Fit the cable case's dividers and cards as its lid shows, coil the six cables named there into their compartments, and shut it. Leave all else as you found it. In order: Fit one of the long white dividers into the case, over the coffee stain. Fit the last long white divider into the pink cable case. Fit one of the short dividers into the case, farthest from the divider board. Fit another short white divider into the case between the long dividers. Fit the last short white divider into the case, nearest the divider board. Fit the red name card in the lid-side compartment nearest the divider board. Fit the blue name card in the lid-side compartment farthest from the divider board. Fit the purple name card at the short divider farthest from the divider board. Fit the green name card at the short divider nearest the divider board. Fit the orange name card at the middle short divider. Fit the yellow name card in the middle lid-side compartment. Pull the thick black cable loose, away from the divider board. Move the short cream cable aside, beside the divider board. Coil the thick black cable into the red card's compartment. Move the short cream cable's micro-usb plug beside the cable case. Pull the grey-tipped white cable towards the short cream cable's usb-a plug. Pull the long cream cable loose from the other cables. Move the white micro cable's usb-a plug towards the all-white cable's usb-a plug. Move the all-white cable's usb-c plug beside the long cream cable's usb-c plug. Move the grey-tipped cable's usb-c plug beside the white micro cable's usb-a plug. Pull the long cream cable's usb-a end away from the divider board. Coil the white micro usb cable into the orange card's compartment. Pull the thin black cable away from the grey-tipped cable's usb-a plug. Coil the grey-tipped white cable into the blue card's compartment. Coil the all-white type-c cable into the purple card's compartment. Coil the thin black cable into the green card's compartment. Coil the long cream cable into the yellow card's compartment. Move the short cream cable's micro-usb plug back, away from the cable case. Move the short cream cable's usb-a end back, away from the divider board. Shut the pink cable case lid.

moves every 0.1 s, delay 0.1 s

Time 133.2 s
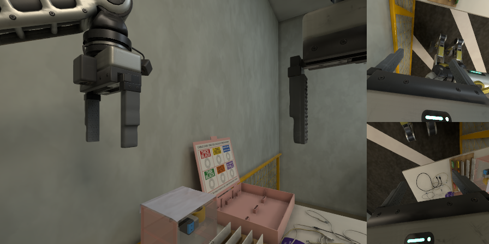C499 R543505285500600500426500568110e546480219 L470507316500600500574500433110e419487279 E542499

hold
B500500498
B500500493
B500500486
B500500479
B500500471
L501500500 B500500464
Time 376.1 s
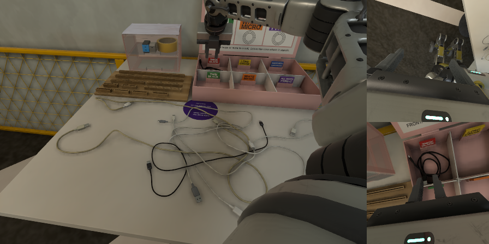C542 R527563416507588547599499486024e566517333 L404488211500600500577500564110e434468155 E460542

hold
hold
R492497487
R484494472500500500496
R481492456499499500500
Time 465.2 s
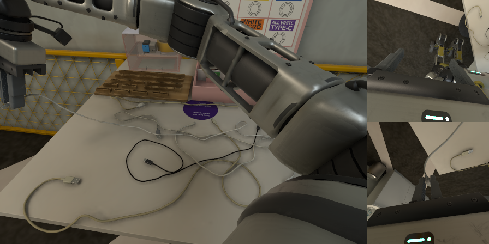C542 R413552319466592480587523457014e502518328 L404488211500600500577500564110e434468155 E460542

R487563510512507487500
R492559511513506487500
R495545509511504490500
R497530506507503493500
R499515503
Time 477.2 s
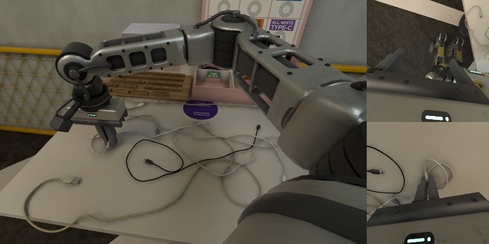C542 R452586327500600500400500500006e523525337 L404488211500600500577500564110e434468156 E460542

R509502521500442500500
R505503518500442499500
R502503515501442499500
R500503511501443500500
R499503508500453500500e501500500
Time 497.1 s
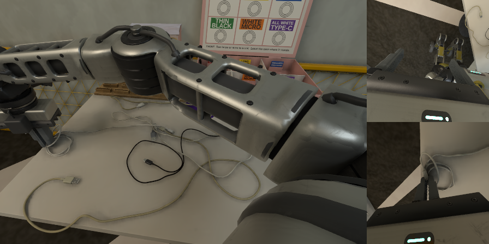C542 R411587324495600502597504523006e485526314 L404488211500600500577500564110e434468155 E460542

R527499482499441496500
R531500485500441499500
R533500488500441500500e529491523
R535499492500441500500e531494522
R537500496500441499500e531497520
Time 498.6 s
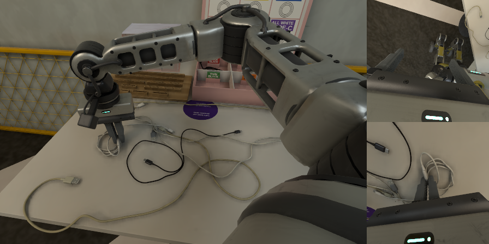C542 R456587329500600500405500468006e527523338 L404488211500600500577500564110e434468155 E460542

R503504517500441500500
R500503514501441500500
R498502510501448500500
R498502507500460500500
R499501504500476500500
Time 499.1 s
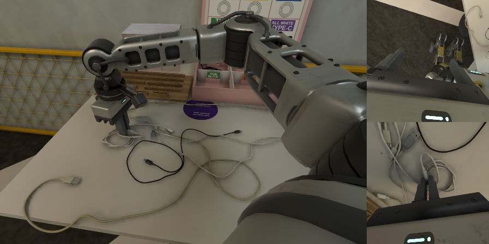C542 R457588337500600500476500403006e529526338 L404488211500600500577500564110e434468155 E460542

R500500501500490500500
R500501500501497500500
hold
R500500500500500500500
R500500500499500500510
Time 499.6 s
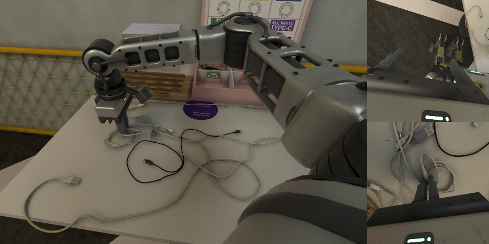C542 R457588338500600500491500400006e529526338 L404488211500600500577500564110e434468155 E460542

R500500500500500500509
hold
R500500500500500500500
R500498500
R500492500e501493500
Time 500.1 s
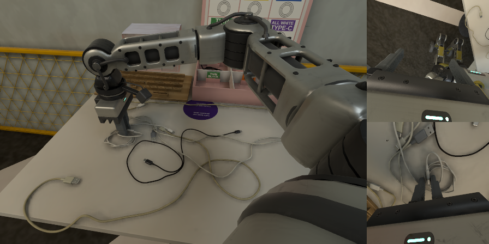C542 R457588337500600500491500400015e529526338 L404488211500600500577500564110e434468155 E460542

R500486500500508500500e500489499 Le501500500
R500484500500528500500
R500487500500546500540
R501491501500553500540
R503497501499554500537
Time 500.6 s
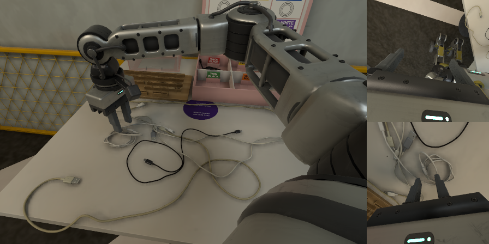C542 R457582338500600500448500415048e529522338 L404488211500600500577500564110e434468156 E460542

R503500502499554500500
R502500502500553500500
R502500502500553500500e501496500
R503500502500554500500
R503500502500554500500
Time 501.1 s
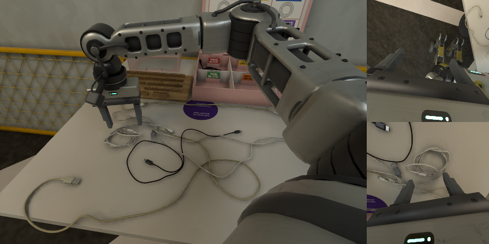C542 R459582339500600500400500496070e531522338 L404488211500600500577500564110e434468155 E460542

R503500502500554500500
R502499502500554500500e502494499
R502499502500553500500
R502499501500553500500
R503499502500554500500
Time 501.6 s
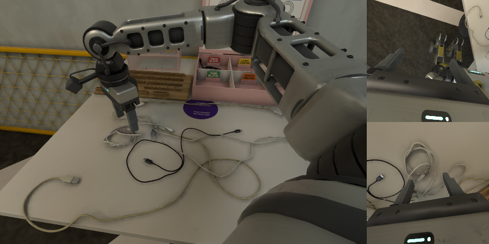C542 R460581340500600500441500581070e532519338 L404487211500600500577500564110e434468156 E460542

R503500502499554500500
R503500502499546500500
R501500501500525500500
R500500500500508500500
hold
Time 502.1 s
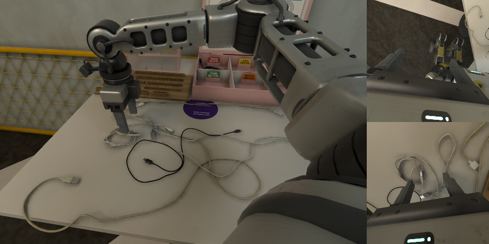C542 R461580340500600500509500600070e533518338 L404488211500600500577500564110e434468156 E460542

hold
R494508500501499500480
R490515500
R492519500
R497516500
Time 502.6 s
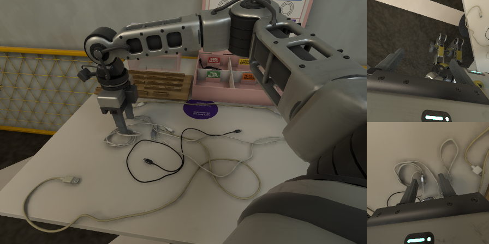C542 R458585340500600500509500600050e531520338 L404488211500600500577500564110e434468156 E460542

R499510500
R500503500500500500460
R500501500500500500460
R501501501500501500480
hold
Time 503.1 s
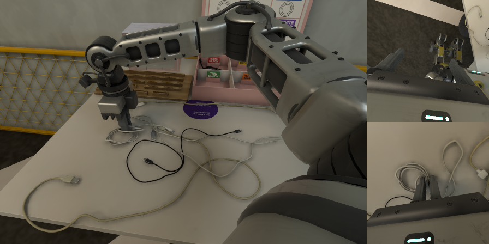C542 R458588340500600500509500600011e529522338 L404488211500600500577500564110e434468156 E460542

hold
R500501500
hold
hold
R500499501
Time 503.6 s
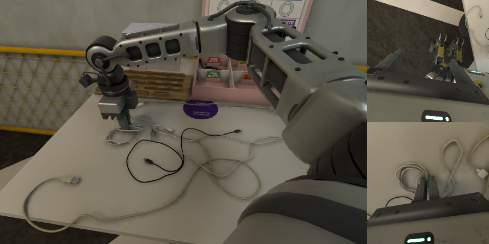C542 R458588340500600500509500600007e529522338 L404488211500600500577500564110e434468156 E460542

R500488501
R500476500e501487499
R502468499500503500500e503481498
R505465500500510500500e506482498
R511459500500524500500e512481498
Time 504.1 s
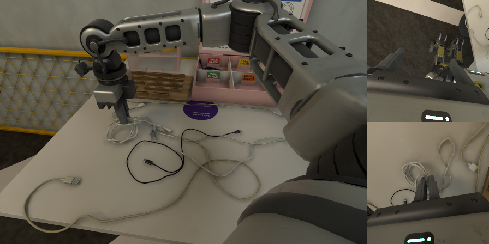C542 R459578340500600500513500599007e530517338 L404488211500600500577500564110e434468156 E460542

R518453500500537500500
R526452500502544501500
R532455501505545501500
R538459502509543501500
R540464503512538501500
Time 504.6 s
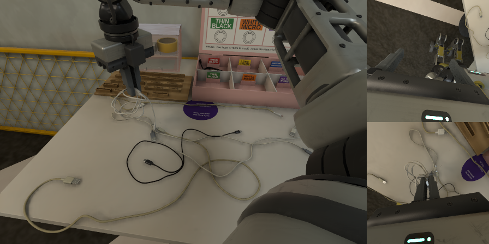C542 R471554341499600506574496568007e541507336 L404488211500600500577500564110e434468155 E460542

R534472503511529501500
R524481503509521501500e518488492
R513491502505511500500e509493495
hold
hold
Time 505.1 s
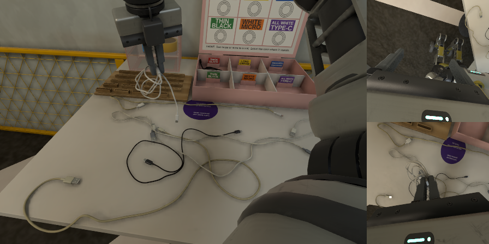C542 R484543342503598521594490533007e554500332 L404488211500600500577500564110e434468156 E460542

hold
hold
hold
hold
hold
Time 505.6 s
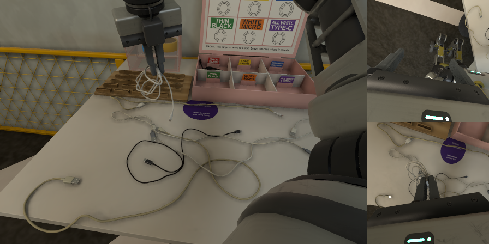C542 R484543342503598521594490533007e554501332 L404488211500600500577500564110e434468156 E460542

R500500500
hold
hold
hold
hold
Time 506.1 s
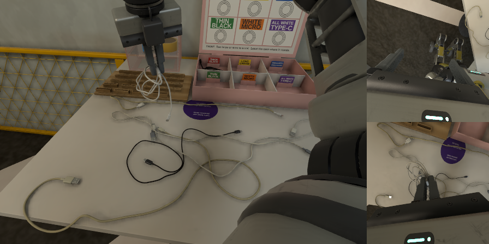C542 R484543342503598521594490533007e554501332 L404488211500600500577500564110e434468156 E460542

hold
hold
hold
hold
hold
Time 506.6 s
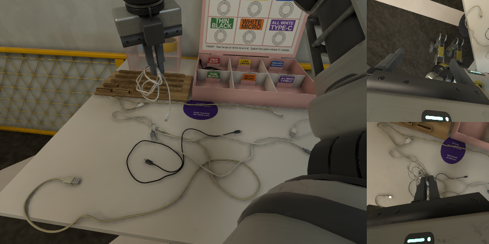C542 R484543342503598521594490533007e554501332 L404488211500600500577500564110e434468156 E460542

hold
hold
hold
hold
hold
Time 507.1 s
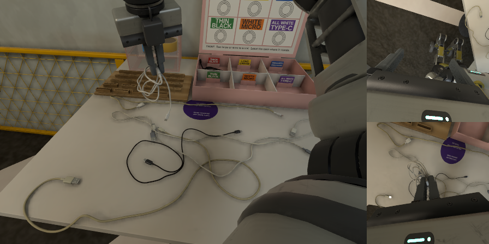C542 R484543342503598521594490533007e554501332 L404488211500600500577500564110e434468156 E460542

hold
R513496507504505501500
R527492516509510503500
R541487524513514505500
R550485528516517505500
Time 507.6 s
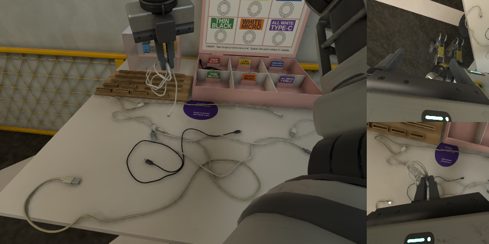C542 R492541346503596529597490523007e559502331 L404488211500600500577500564110e434468156 E460542

R554484530517519505500
R555484530516518505500
R554488529513515504500
R553492527510511503500
R551497525506507501500
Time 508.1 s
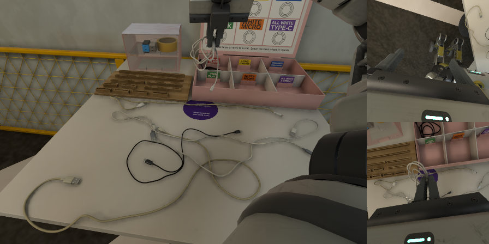C542 R520534361506585552600498491007e581512324 L404488211500600500577500564110e434468156 E460542

R549501524503504500500
R548504524501502500500
R547505523
R542504520499500500500
R535503516
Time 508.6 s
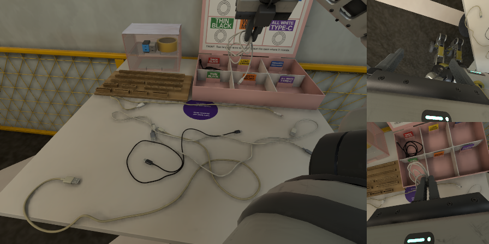C542 R546535374508583555599499486007e594526315 L404488211500600500577500564110e434468155 E460542

R527502512
R519501509
R510500505
R503500502
hold
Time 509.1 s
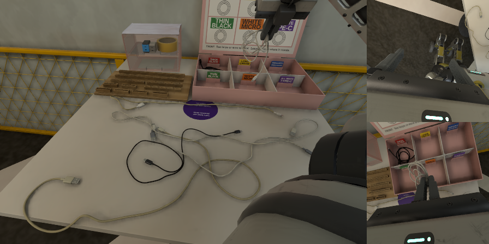C542 R557536379508584554599499486007e598531311 L404488211500600500577500564110e434468155 E460542

hold
hold
hold
R502505511499500500500
R504511522498500501500
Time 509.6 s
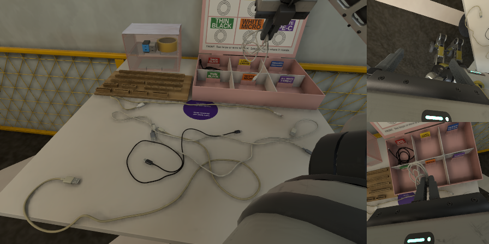C542 R557536379508584554599499486007e598531311 L404488211500600500577500564110e434468156 E460542

R504518526497500501500
R503522523496500501500
R500527516495500501500
R499532509494500501500
R503534503493500501500
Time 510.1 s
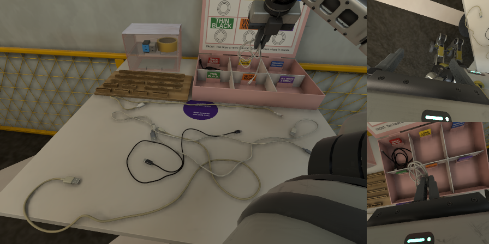C542 R558547390507588547599500487007e596529314 L404488211500600500577500564110e434468155 E460542

R509533499493500501500
R515531496493500501500
R518529494493500501500
R518529492492500501500
R516529491492500501500
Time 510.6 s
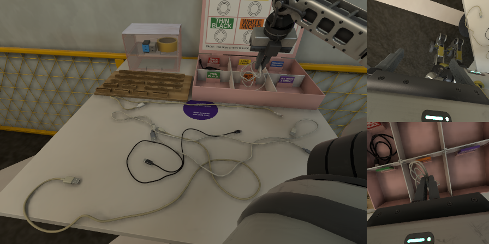C542 R564564389505593535599499487007e598531311 L404488211500600500577500564110e434468156 E460542

R512528491492500501500
R508525493493500501500
R504523496494500501500
R501522497494500501500
R499521497495500501500
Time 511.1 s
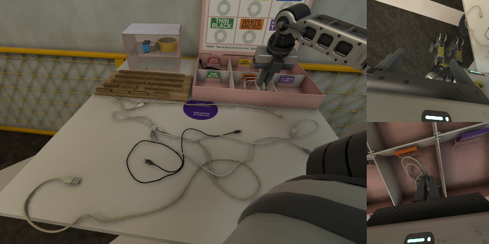C542 R569578385504597523599499487007e600533309 L404488211500600500577500564110e434468156 E460542

R499518498496500501517
R500511499
R500503500499500500500
hold
hold
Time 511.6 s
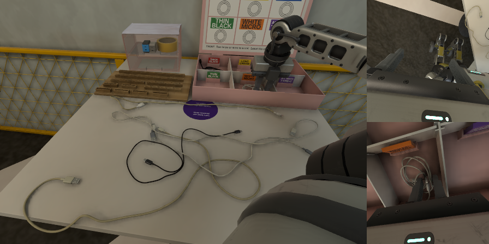C542 R569584385503598518599500487024e599532310 L404488211500600500577500564110e434468156 E460542

R500500500
R500499499
R498491495501500500500e502507495
R496481490503500500500
R495476488504500499500
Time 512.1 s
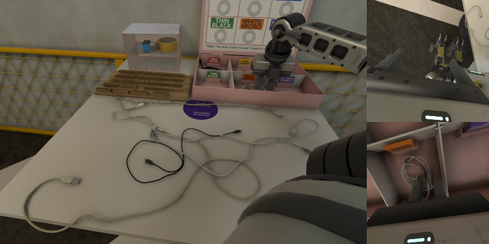C542 R568581383503598519599500487024e599533309 L404488211500600500577500564110e434468156 E460542

R494474487504500499500
R490472487504500499500
R488470487504500499500 L500501500
R488474489503500499500
R490481492503500500500
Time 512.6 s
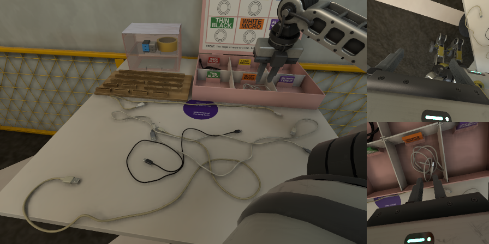C542 R564566376504596526599499487024e602535306 L404488212500600500577500564110e434468156 E460542

R494490496
hold
hold
hold
hold
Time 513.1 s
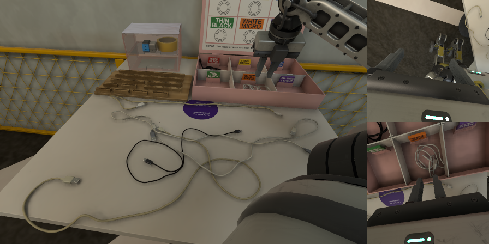C542 R562563375504596528599500487024e601535306 L404488211500600500577500564110e434468156 E460542

hold
hold
hold
hold
hold
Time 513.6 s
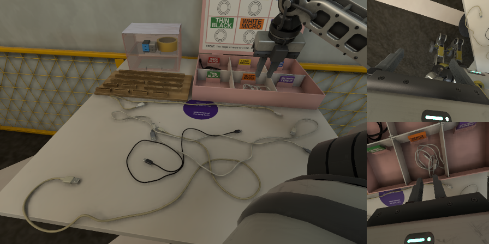C542 R562563375504596528599500487024e601535306 L404488211500600500577500564110e434468156 E460542

hold
R493497489
R484494476
R473493464499503500500
R465494458498507501500e496500505
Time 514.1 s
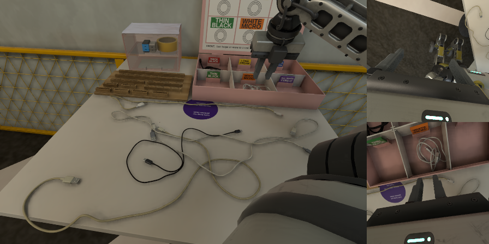C542 R557561368504596528599500486024e602535305 L404488211500600500577500564110e434468156 E460542

R455499462496514503500
R448503469494520504500
R444507474492524505500
R443508476491526506500
R443509477491527506500
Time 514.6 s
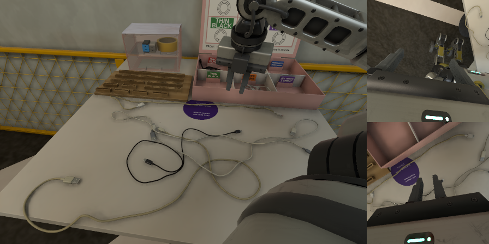C542 R532562351506598518590503456024e595528315 L404488211500600500577500564110e434468155 E460542

R442509478492527505500e461473529
R442509478492527505500
R444510479492526506500
R457521484494520505500
R473530491496513503500
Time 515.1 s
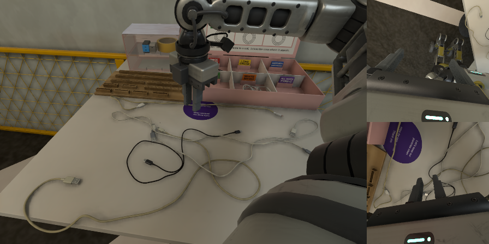C542 R502568339502600502559500419024e575516329 L404489211500600500577500564110e434468155 E460542

R487531496498506502500
R495525499
R499514500
hold
hold
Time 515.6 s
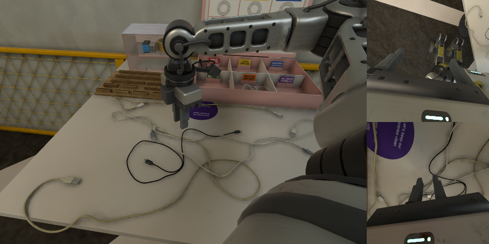C542 R497580338500600499552499415024e569519332 L404488211500600500577500564110e434468155 E460542

hold
R506506501500504500497
R511512502501508500500
R512515502501509500500
R509513502500507500500
R505512501500504500500
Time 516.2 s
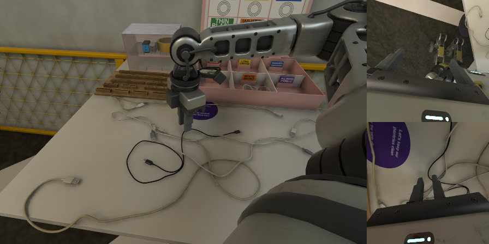C542 R501584338500600500545500411021e572521331 L404488211500600500577500564110e434468155 E460542

R502511500500502500500e500501500
R501507500e499498500
R500502500500500500479
hold
hold
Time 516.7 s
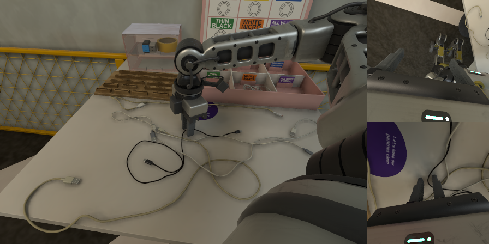C542 R502588339500600500541500409013e573521331 L404488211500600500577500564110e434468155 E460542

hold
R500498500
R502487497
R506476492
R514474481
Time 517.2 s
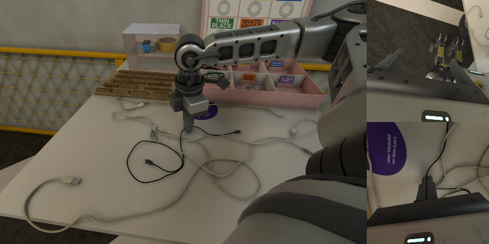C542 R503585338500600500541500409001e574521330 L404488212500600500577500564110e434468155 E460542

R520482471
R523499467
R522513468499500499500
R519519472498500499500
R514516479498500499518
